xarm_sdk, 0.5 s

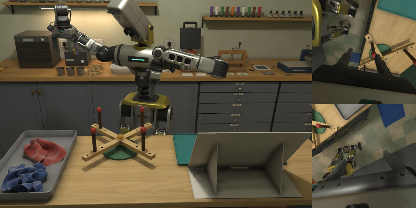R 251 -353 408, 0 0 -100, 0 -100 0, 110. L 274 120 240, 6 -19 -98, 95 30 0, 66. Base. Camera 1553 485 761, -88 -23 -40, -26 97 1
right.set_servo_cartesian([250.9, -352.9, 408.5, 180.0, 0.0, 0.1])
right.set_gripper_position(850)
left.set_servo_cartesian([273.8, 120.0, 239.8, -179.9, 11.5, 107.3])
left.set_gripper_position(511)
base.move(0.0, 0.0, 0.0)

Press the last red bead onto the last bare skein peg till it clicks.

finish()
